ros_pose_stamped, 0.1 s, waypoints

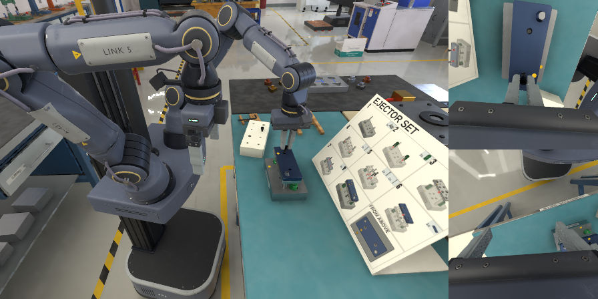R 302 -243 280, 0 0 -100, 0 100 0, 110. L 482 15 129, 0 0 -100, -96 -27 0, 12. Base. Camera 433 -616 589, -19 76 -62, 97 22 -2
right_pose: {position: {x: 0.3022, y: -0.2427, z: 0.2805}, orientation: {x: 0.000, y: -1.000, z: 0.000, w: 0.001}}
right_gripper: {position: 0.1100}
left_pose: {position: {x: 0.4816, y: 0.0150, z: 0.1292}, orientation: {x: -0.798, y: 0.603, z: 0.001, w: 0.000}}
left_gripper: {position: 0.0117}
base: {forward: 0.0000, left: 0.0000, turn_left: 0.000}

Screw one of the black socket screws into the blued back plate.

right_pose: {position: {x: 0.3021, y: -0.2421, z: 0.2806}, orientation: {x: 0.000, y: -1.000, z: 0.000, w: 0.001}}
left_pose: {position: {x: 0.4819, y: 0.0156, z: 0.1170}, orientation: {x: -0.797, y: 0.604, z: 0.000, w: 0.001}}
left_gripper: {position: 0.0000}
